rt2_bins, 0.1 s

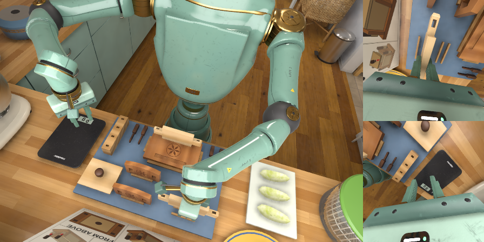R 452 -290 188, 0 0 -100, 81 -59 0, 34. L 575 103 104, -1 0 -100, -100 0 1, 14. Base. Camera 755 74 758, -58 -9 -81, -28 96 9

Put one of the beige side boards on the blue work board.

0 128 128 128 128 128 128 177 129 128 125 128 128 128 255 128 128 128
